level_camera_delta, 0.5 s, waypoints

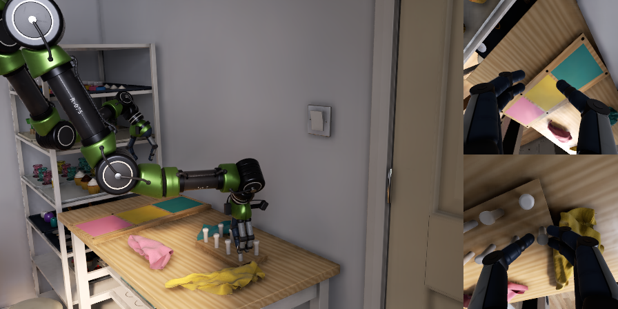R 12 541 1246, 0 100 -1, 38 -1 -93, 20, tips 0 -19 145, 12 18 147, -12 18 147. L -375 399 1829, 0 100 0, 99 0 -14, 50, tips 0 34 145, 12 -33 146, -12 -33 146. Base. Camera 1383, -1 21 98, 100 3 0

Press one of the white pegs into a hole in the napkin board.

R500500500500500500490t500503500i500490500m500497499 L500500500500500500501t500500500i500500500m500500500
